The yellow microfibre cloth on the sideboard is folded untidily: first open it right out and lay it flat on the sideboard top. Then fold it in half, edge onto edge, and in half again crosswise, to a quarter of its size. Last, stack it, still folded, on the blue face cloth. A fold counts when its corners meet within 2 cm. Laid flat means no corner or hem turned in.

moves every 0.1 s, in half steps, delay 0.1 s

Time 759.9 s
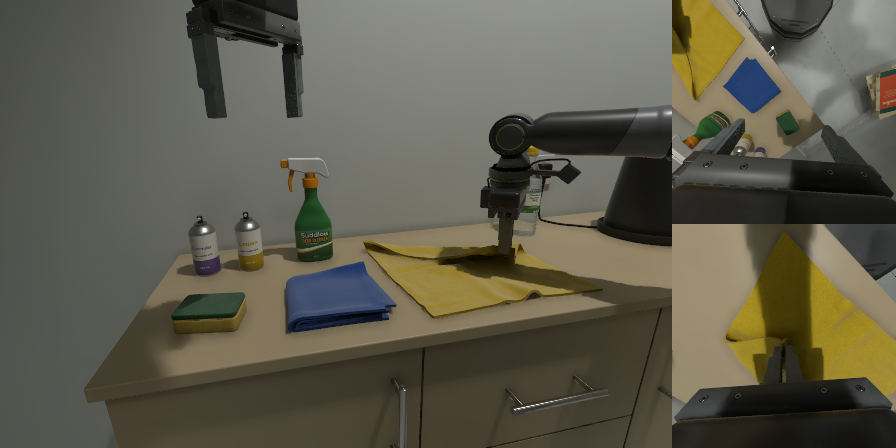C517 R580560403508600505446508416004e635501359 L478498352500600500444500417110e512470292

R517458575498480489500
R518472580499480487500
R520488584501480486500
R520508584499478487500
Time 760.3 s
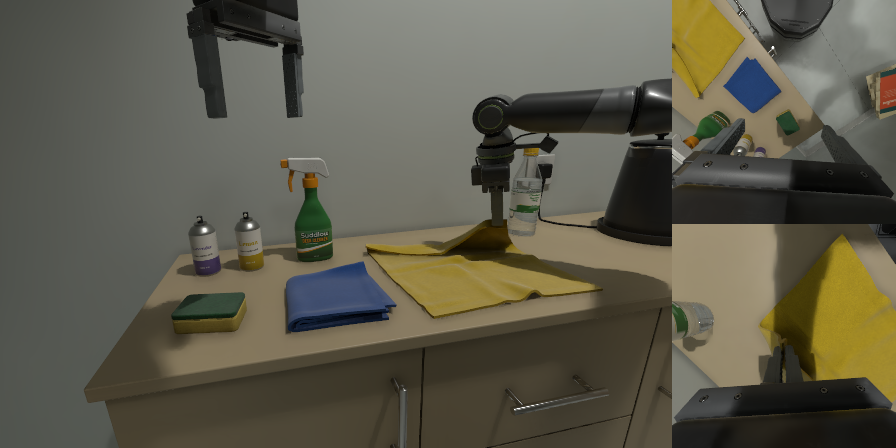C517 R584553420517598505460511409004e630494371 L478498352500600500444500417110e512470292

R518526577499480487500
R518534567501482488500
R513538557501484491500
R511538543500486493500
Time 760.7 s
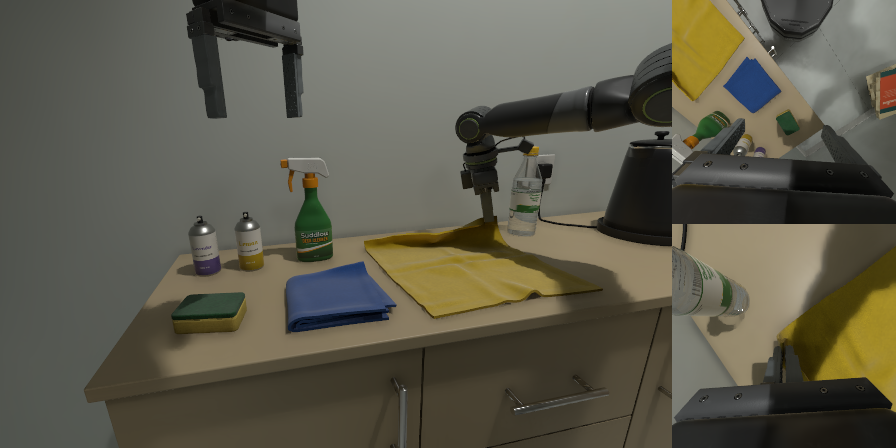C517 R587559438525597506474513404004e618491378 L478498352500600500444500417110e512470292

R508534530500488493500
R505530521502490494500
R504526515502492494500
R504514505
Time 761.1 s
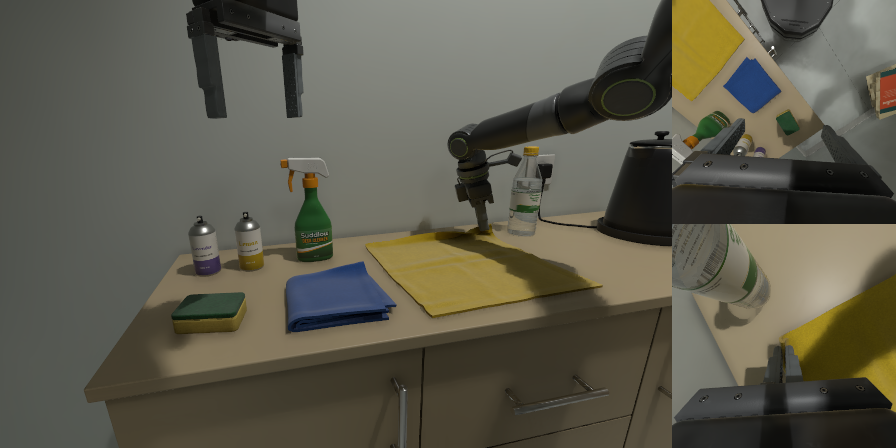C517 R589567445529595508483514402004e607488381 L478498352500600500444500417110e512470292

R501502498
R501498496502498501500
hold
hold
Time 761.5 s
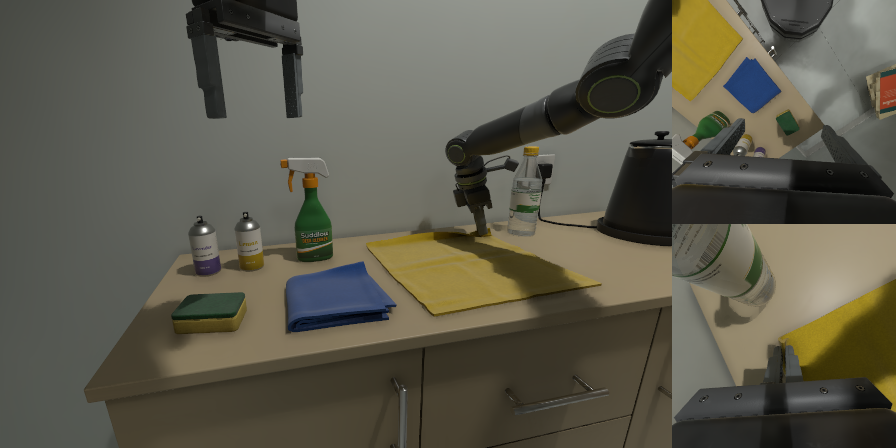C517 R589569446529595509485514402004e607488381 L478498352500600500444500417110e512470292

R501496496500500500524
hold
hold
hold
hold
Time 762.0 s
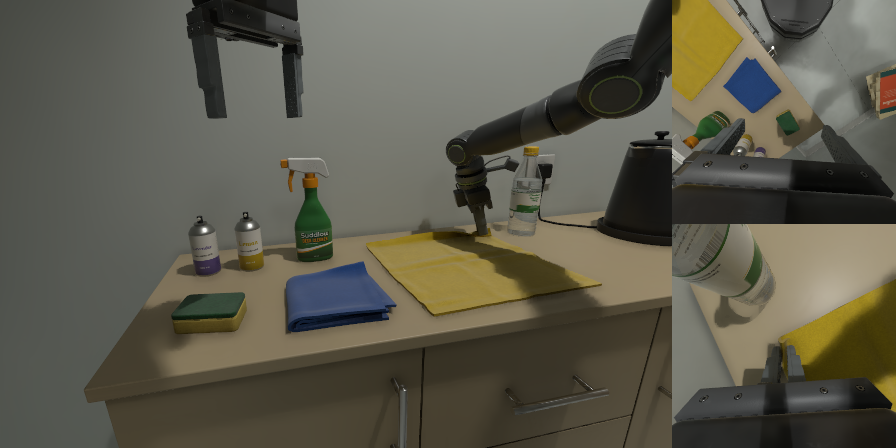C517 R589569446529595509485514402023e607488381 L478498352500600500444500417110e512470292

hold
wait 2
R501494496
R501494498504498498500
R502492501510498497500
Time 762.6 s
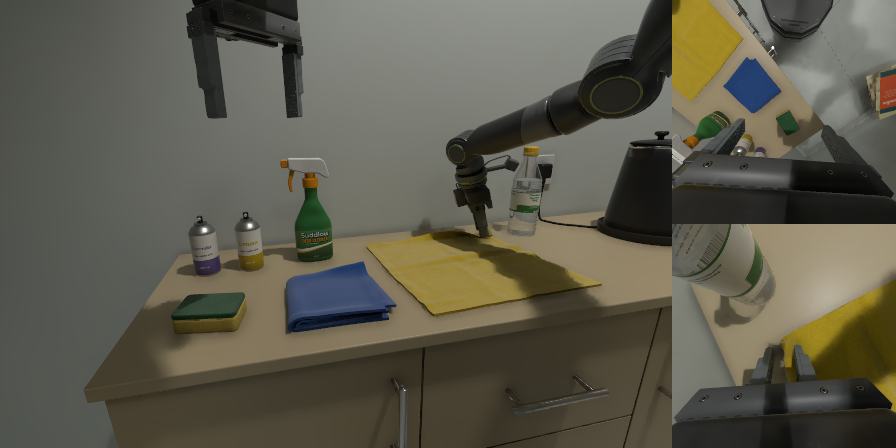C517 R589568446530595510485515402028e607488381 L478498352500600500444500417110e512470292

R500490503516496499500
R501486506520494497500
R500476507511496498500
R494464508497500500500
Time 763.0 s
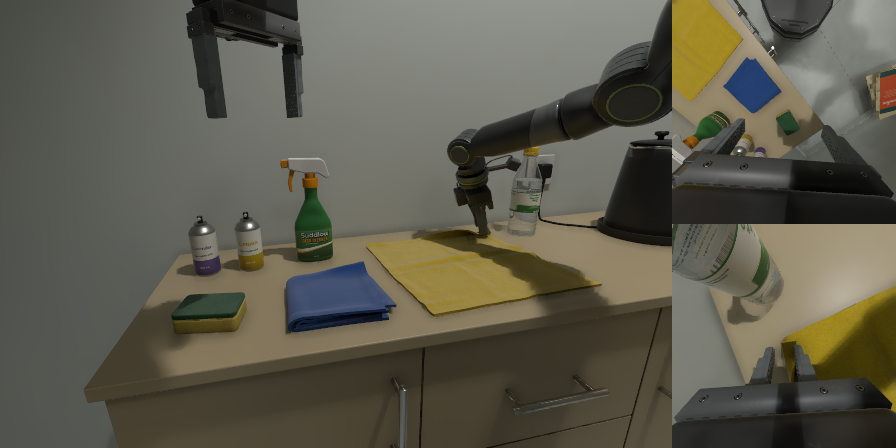C517 R589566448531593521489526404028e612491378 L478498352500600500444500417110e512470292

R485458497489502502500
R477458481486502502500
R477464474486502502500
R483472475489502502500
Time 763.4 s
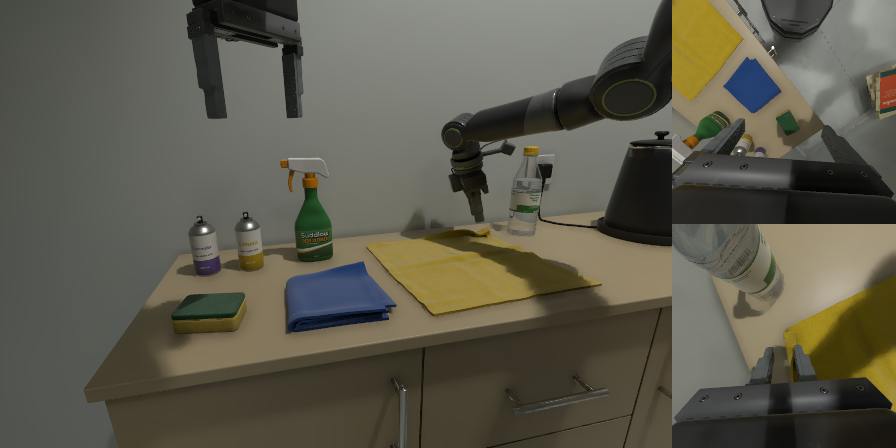C517 R584557445530595512487516402028e611489381 L478498352500600500444500417110e512470292

R492484484
R499492492497500500500
hold
hold
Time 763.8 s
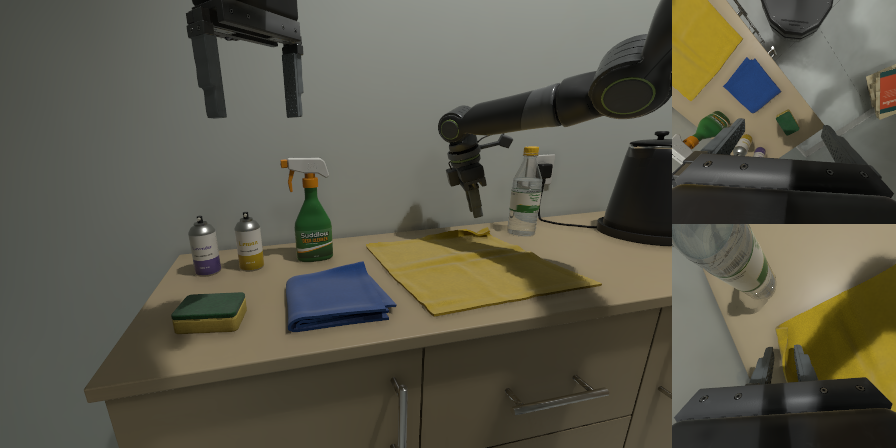C517 R583556444529595509487513402028e611488381 L478498352500600500444500417110e512470292

R497506500508500499500
R493514502515500496500
R490522503522500496500
R486528505528498496500
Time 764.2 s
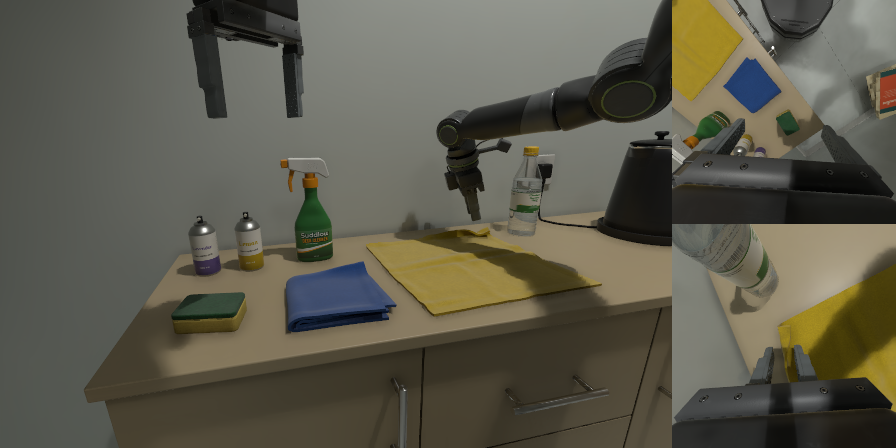C517 R582559445531593519487523404028e610491378 L478498352500600500444500417110e512470292

R488530506525498496500
R490530507520498497500
R497528510511498498500
R507522515508498499500
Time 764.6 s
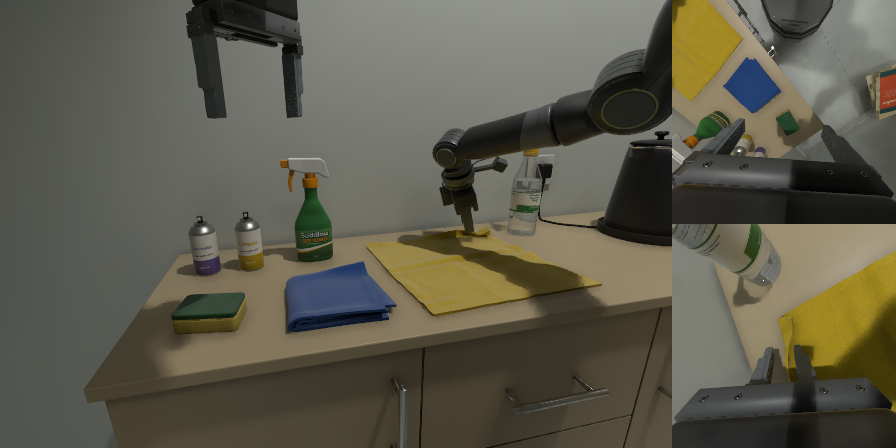C517 R580566447533589532489537408028e605494374 L478498352500600500444500417110e512470292

R517510520508500499500
R525498523511500498500
R529492521514498498500
R531494518515496496500
